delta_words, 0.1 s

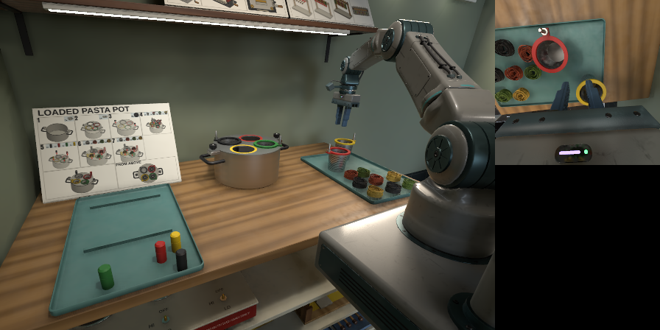R 403 241 1086, -4 100 -1, -38 0 92, 28. Base. Camera 1308, 1 38 93, 100 -2 0

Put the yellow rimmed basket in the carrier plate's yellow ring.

R right 46 down 19 away 14 tipaway 1 tipright 2 B500500500
